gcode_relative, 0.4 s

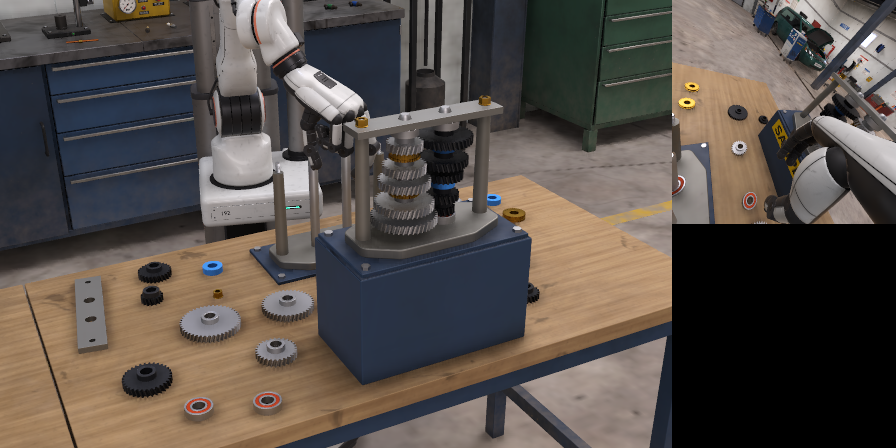R 621 158 1071, -1 -1 -100, 52 85 -1, 64, tips 22 23 177, 34 109 178, 9 108 178, -14 57 94, -30 55 84. Base. Camera 2159 -73 1676, -90 13 -43, 16 99 -2

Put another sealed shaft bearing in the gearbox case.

G91 G1 X26.1 Y-6.8 Z-72.7 A0.5 B0.0 C0.7 S64.0
